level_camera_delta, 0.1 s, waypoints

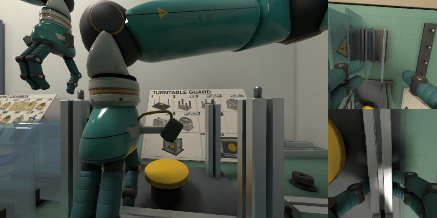R -55 143 140, 4 100 -1, -9 -1 -100, 23, tips 0 -22 145, 12 18 146, -12 18 146. L -279 -60 286, 0 100 0, 9 0 100, 56, tips 0 37 145, 12 -35 146, -12 -36 147. Base. Head 6 0. Camera 176, 0 0 100, 100 0 0

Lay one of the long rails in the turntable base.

R500500500500500499487t500502500i500498500m500499500 L500499499500500500501t500500500i500500500m500501500 B500500500 E496501
